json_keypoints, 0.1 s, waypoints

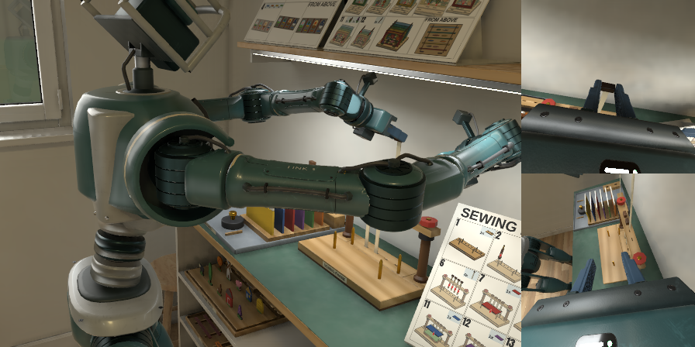R 563 -185 300, -7 79 -60, 99 10 1, 47. L 614 -16 359, 88 8 -46, 9 -100 0, 25. Base. Camera -128 -950 615, 37 88 -30, 92 -38 2
{"right": {"points": [571.9, -280.2, 372.4, 529.6, -188.4, 299.6, 596.3, -181.6, 300.2]}, "left": {"points": [508.0, -26.0, 414.5, 616.1, -38.3, 359.3, 611.9, 6.3, 359.3]}, "base": [0.0, 0.0, 0.000]}

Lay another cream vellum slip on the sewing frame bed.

{"right": {"points": [572.0, -280.1, 371.9, 529.6, -188.2, 299.1, 596.4, -181.5, 299.7]}, "left": {"points": [508.5, -25.2, 412.5, 615.5, -25.1, 357.2, 613.6, -5.2, 357.2]}, "base": [0.0, 0.1, 0.000]}
